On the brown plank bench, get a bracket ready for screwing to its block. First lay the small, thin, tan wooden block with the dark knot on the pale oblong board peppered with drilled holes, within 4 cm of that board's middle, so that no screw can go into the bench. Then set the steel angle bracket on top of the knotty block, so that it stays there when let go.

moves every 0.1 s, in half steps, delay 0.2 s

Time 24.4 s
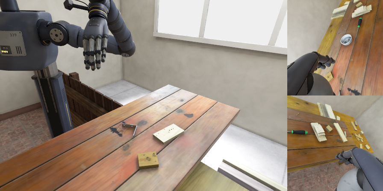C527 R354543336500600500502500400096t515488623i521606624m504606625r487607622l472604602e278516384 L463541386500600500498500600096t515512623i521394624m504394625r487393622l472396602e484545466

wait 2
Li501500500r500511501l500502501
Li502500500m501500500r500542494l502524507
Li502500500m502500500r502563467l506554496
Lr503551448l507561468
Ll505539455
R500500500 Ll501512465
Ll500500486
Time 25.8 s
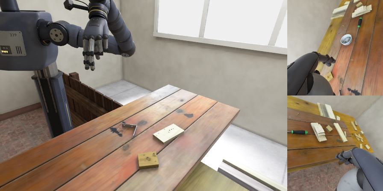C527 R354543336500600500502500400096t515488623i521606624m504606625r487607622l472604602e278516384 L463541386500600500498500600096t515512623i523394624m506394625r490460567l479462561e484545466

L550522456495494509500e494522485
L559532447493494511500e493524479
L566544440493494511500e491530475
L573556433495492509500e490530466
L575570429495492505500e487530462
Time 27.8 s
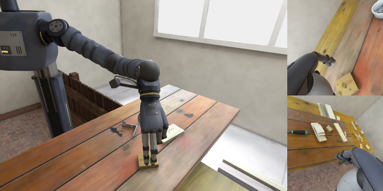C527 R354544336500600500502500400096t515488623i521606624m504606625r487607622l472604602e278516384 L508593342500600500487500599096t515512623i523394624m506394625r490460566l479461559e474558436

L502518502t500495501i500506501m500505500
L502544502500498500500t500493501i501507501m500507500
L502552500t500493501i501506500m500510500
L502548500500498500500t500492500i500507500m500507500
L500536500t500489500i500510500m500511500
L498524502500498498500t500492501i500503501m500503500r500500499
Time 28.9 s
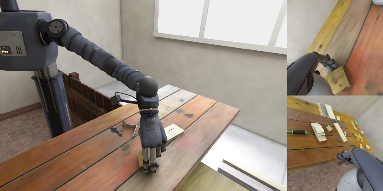C527 R354543336500600500502500400096t515488623i521606624m504606625r487607622l472604602e278516384 L508606342500600500485500599070t515495625i524410626m506410625r490460566l479461559e472563437

Lt500501500i500499500m501501501r500500501l500500501
Lt500498499i500502499m500505500
Lt500497500i500503500m500505500
Lt500496500i500503500m500505500
Lt500496500i500505500m500505500
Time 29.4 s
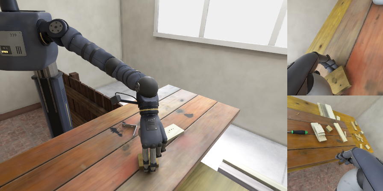C527 R354543336500600500502500400096t515488623i521606624m504606625r487607622l472604602e278516384 L508606342500600500485500599058t515488624i523414625m506417625r490460566l478461559e472563437

Lt500496500m500505500
Lt500501500i500504500m500501500
Li500505500
Li500505500
Li500505500
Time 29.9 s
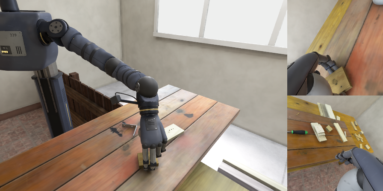C527 R354544336500600500502500400096t515488623i521606624m504606625r487607622l472604602e278516384 L508606342500600500485500599051t515486625i523420626m506421626r490460566l478461559e472563437

Lt500495499i500502499m500503499
Lt501484498i500505499m500507498r500500498l501500498
L500498500t502475495i499510498m500511497r500500497
L500486500t502474495i499512498m500512497l501500497
L500470502t502474495i499514498m500514497r500500497
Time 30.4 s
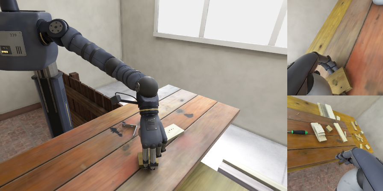C527 R354544336500600500502500400096t515488623i521606624m504606625r487607622l472604602e278516384 L508606342500600500485500599047t515485624i524423625m506422625r490460565l479461558e472563437

L503450504500494500500r500500497l501500498
L509436511500488500500r500500497l500500498
L518436531500482502500t502474494r500500497l500500498
L531446556500476502500
L543468574500474500500r500499497l500499498
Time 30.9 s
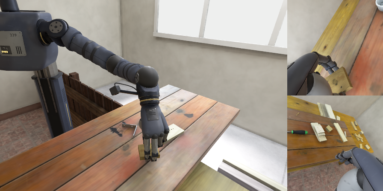C527 R354544336500600500502500400096t515488623i521606624m504606625r487607622l472604602e278516384 L510594344500600500479500598046t515484624i524424625m507423625r490460560l479461555e475559441

L550490581500476500500
L554504581500476500500
L553508579500476500500r499499499l500499499
L546516568502476500500
L538524553502476500500
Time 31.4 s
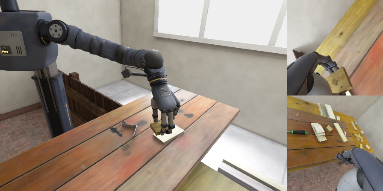C527 R354543336500600500502500400096t515488623i521606624m504606625r487607622l472604602e278516384 L523589365500600499456501590046t515484624i524424625m507423625r490459557l479460552e482551462

L522532531502478500500r500499499l500499499
L509532511502482500500
L502520502500490500500
hold
hold
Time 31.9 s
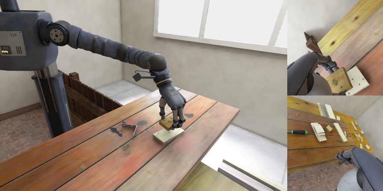C527 R354544336500600500502500400096t515488623i521606624m504606625r487607622l472604602e278516384 L530596374500600500439500579046t515484624i524424625m507423625r490458556l478458551e482554466

hold
hold
L498522500502498500500
L498540498500496500500
L500534498500496500500
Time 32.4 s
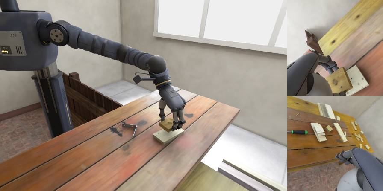C527 R354543336500600500502500400096t515488623i521606624m504606625r487607622l472604602e278516384 L530597374500600500439500579046t515484624i524424625m507423625r490458556l478458551e482554466

L502520500500496500500t502480496i499510498m499510497r500499500
Lt501493499i500503499m500503499
Lt500501500i500499500m500499500r500501500
L500500502t500502500i500498500m500498500r500501500
Lt500503500i500497500m500497500
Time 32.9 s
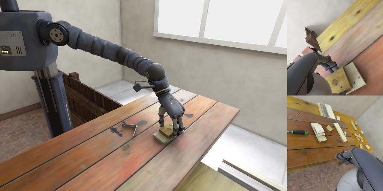C527 R354543336500600500502500400096t515488623i521606624m504606625r487607622l472604602e278516384 L530603374500600500436500577047t516485624i524423625m507423625r490457556l478458551e481557466

Lt500503500i500496500m500496500
Lt500511500i500489500m500489500r500500503l501502502
Lt500509500r500501503l500501503
Lr500501507l501502506
L500500500t500501500l500501504
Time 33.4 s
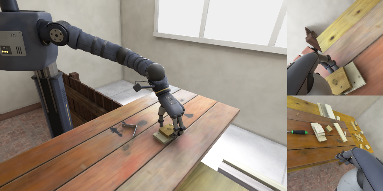C527 R354544336500600500502500400096t515488623i521606624m504606625r487607622l472604602e278516384 L530604374500600500436500577064t515493624i524414625m507414625r490459558l478459552e481557466

hold
Lr500500502l500500502
Lr500500502l501501502
Lr500500502l500500502
Ll500500502
L500496500l500500501
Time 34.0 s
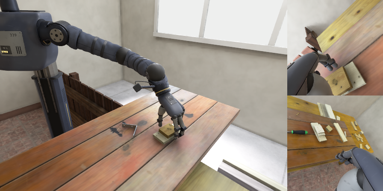C527 R354544336500600500502500400096t515488623i521606624m504606625r487607622l472604602e278516384 L530604374500600500436500577071t515496624i524410625m507410625r490460566l478461559e481557466

L498484502
L496468501
L494456503
L489446505500498500500
L475444505500490500500
L459448503500482500500t500496500i499504500m500504500
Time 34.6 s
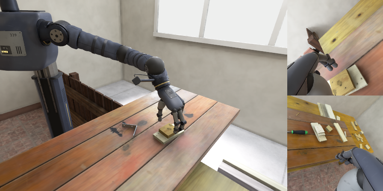C527 R354544336500600500502500400096t515488623i521606624m504606625r487607622l472604602e278516384 L529594375500600500436500577071t515496624i524410625m507410625r490460566l479461560e482554467

L445464503500474500500t500493500m500503500
L437480502502466500500t500497500i500504500m500503500
L433492502502464500500t500495500i500506500m500505500e502490498
L433498504500466500500t500496500m500509500e503488494
L431506503500466502500i500505500m500505500e503486488
